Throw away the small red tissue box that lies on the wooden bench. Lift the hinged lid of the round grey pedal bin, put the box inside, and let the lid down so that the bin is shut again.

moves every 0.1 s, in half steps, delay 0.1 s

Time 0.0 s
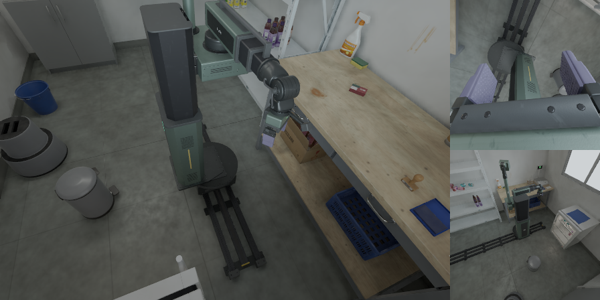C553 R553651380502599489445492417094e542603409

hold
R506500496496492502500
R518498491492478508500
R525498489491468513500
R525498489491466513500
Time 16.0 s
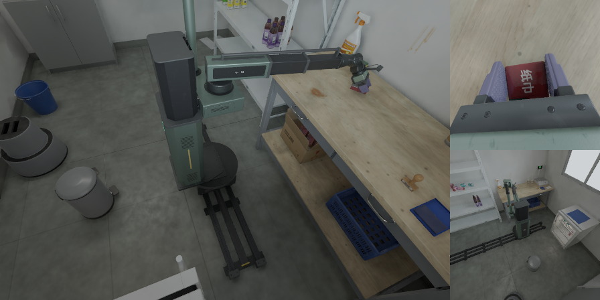C553 R719691516561569461446500416054e665657531

R500454500e500456500
R500466500e502464500
R500484498e502482500
hold
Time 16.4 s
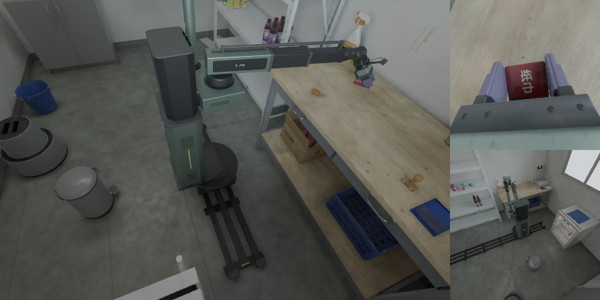C553 R719684516560569461446500416054e665650531

R500500500
hold
hold
R470488470498502492500
R441476439495504482500
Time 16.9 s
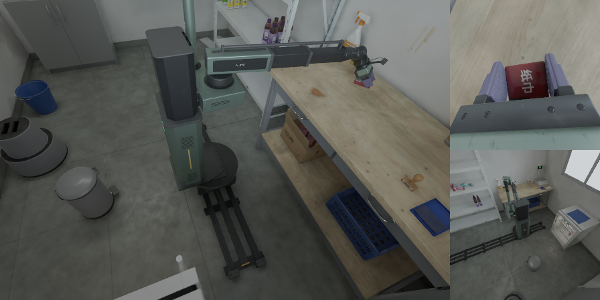C553 R718684516561569460446500416054e662650529

R430468426493504476500
R440466423491502474500
R446460419488502473500
R451454417486500471500
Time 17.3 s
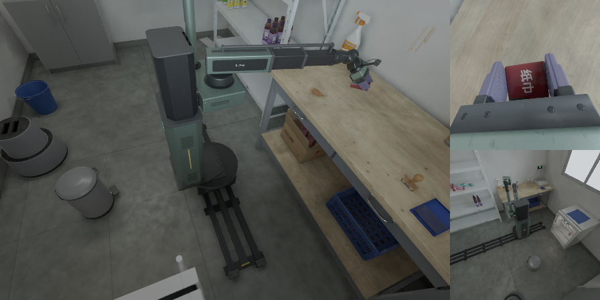C553 R704677499571555456444505417054e643650516

R458450418486498469500
R462446420486496467500
R468442424484492467500
R474442427482488467500
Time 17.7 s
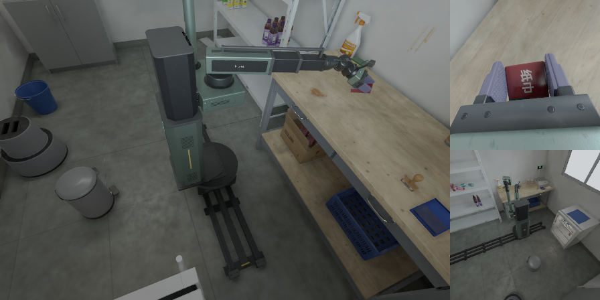C553 R695666481582533454448510415054e628650501

R476444433482486469500
R475446437483482473500
R475452443481476479500
R477462449481474485500
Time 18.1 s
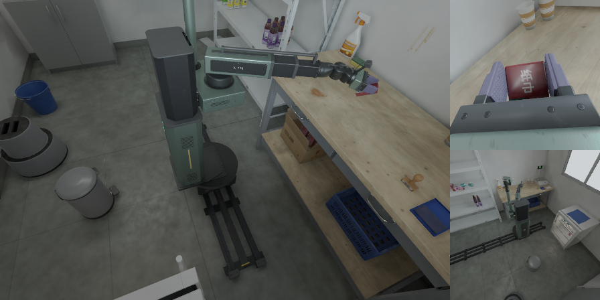C553 R689653465593506464464507407054e618650486

R484478461488480493500
R492488472492484496500
R495494478492486498500
R495502480492488502500
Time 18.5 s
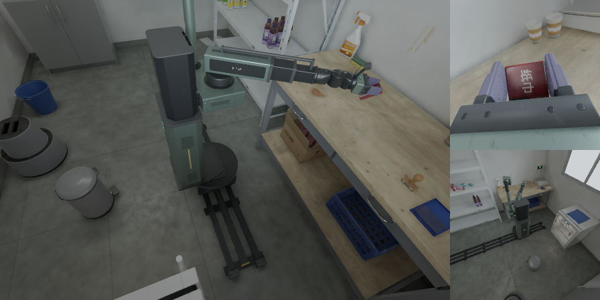C553 R686650459597500476476501403054e614650475

R493504478494486504500
R486512469493480510500
R478522457491476515500
R469536454491474521500
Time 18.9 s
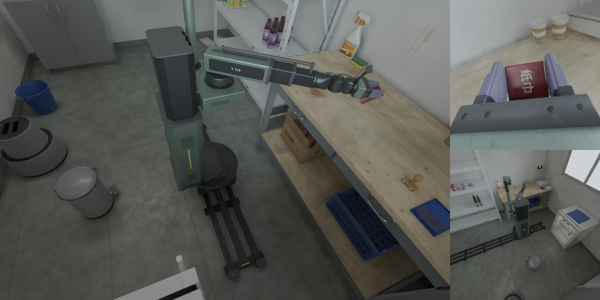C553 R684652453599504489489494401054e611650464

R463546452493476526500
R459552450496480530500
R455556452498484532500
R449558453500488534500
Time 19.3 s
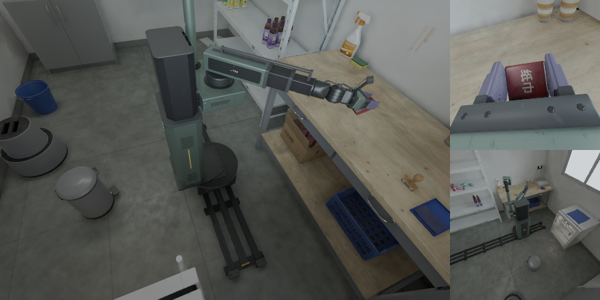C553 R675662442597524505508489401054e605650449

R443558451502492536500
R439556451502494538500
R437554453502496538500
R435552453504498538500
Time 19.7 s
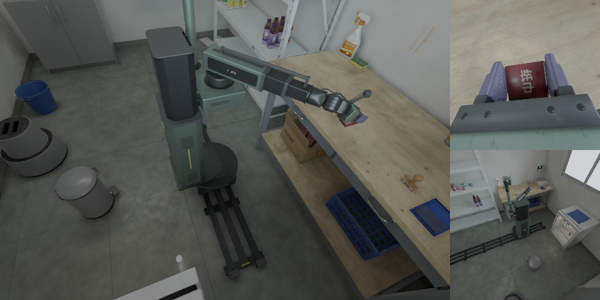C553 R662673432587548512516494402054e598650438

R438548457504500534500
R461530474503500520500
R488512493500500508500
hold
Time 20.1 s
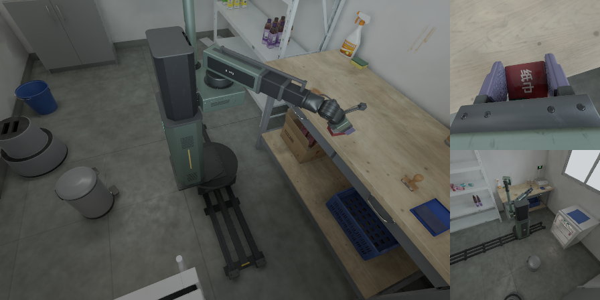C553 R651681424576564514517500402054e594650433

hold
hold
hold
B500500499
B500500496
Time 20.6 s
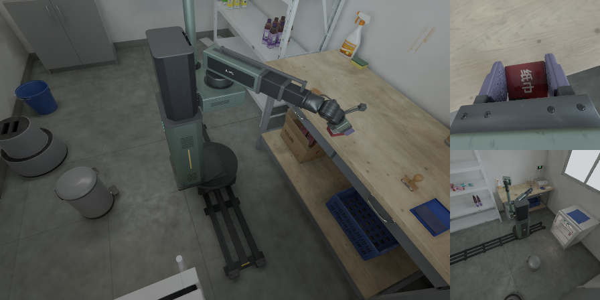C553 R651681424575565513517500402054e595650433

B500500492
B500500487
B500500482
B500501478
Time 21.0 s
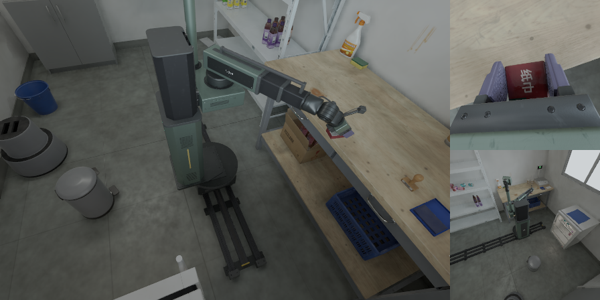C553 R648681417576564510513500401054e592650429

B500501474
B500501469
B500501465
B500501461
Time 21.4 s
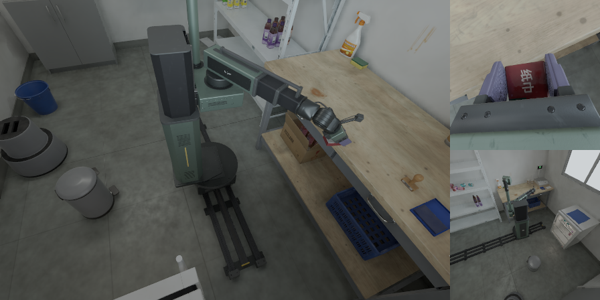C553 R641681404576564503504500400054e585650420

B500501457
B500501454
B499501450
B499502446
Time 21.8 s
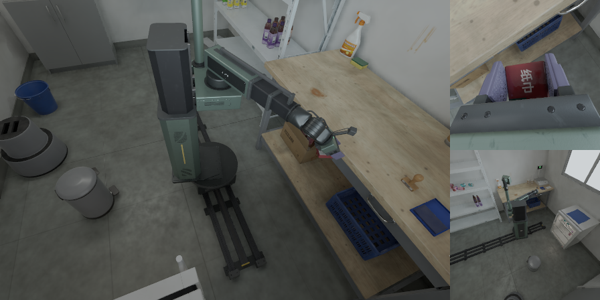C553 R626681384576564492490500400054e573650408

B500502443
B500502440
B499502436
R500500500 B498502433
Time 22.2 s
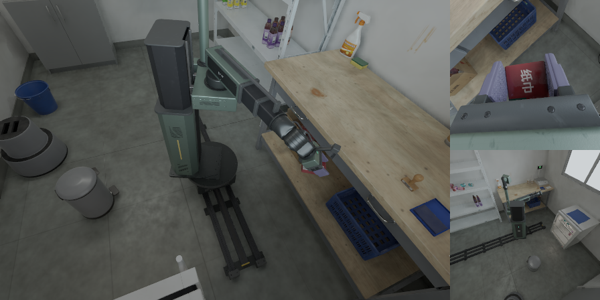C553 R598681359573564476469500405054e555650395

B499503431
B499503428
B498503426
B498503424
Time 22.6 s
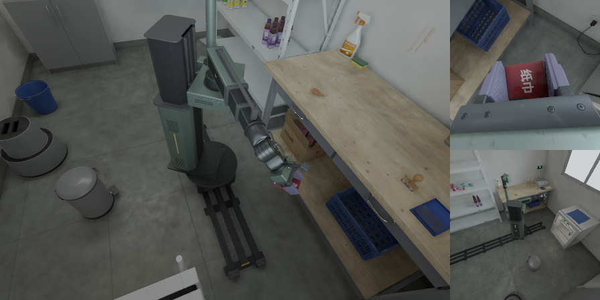C553 R568681342567564463451500413054e530650384

B497503422
B497503420
B497503419
B497503418
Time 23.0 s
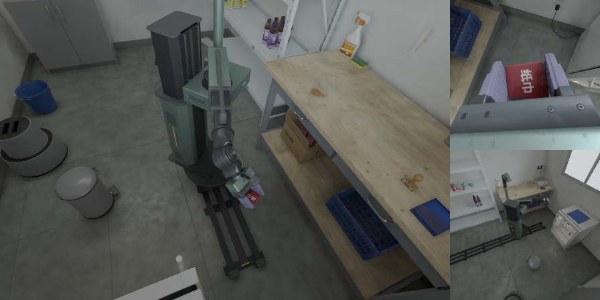C553 R521681328554564446429500429054e499650379

B496503416
B496502415
B496502415
B495502415
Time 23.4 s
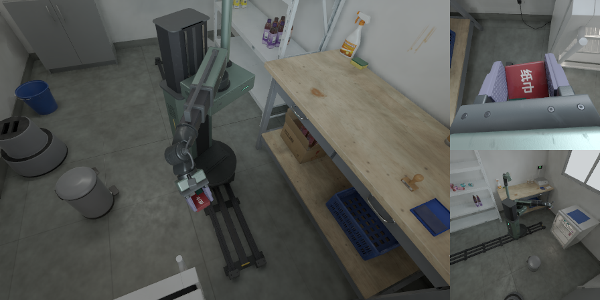C553 R480681327540564435415500447054e467650383

B495502415
B495502414
B495501415
B496501416
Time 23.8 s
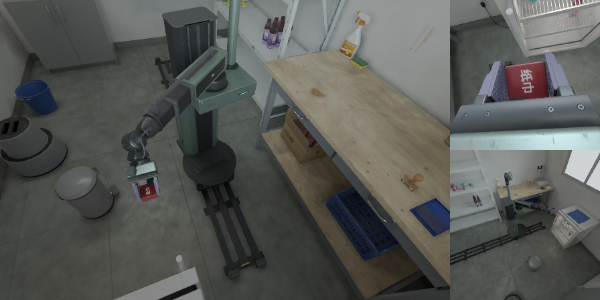C553 R427681339519564426403500475054e435650395

B496501417
B496500418
B495500419
B496500420
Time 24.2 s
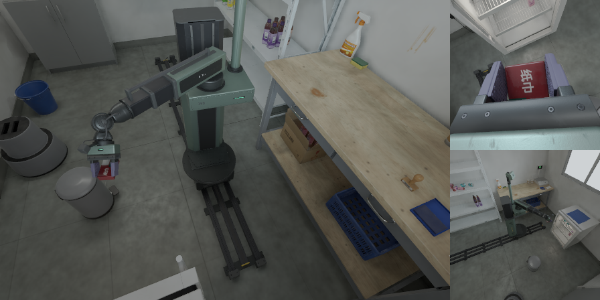C553 R392681358502564424400500497054e408650413

B496499422
B497499425
B497499427
B497499429
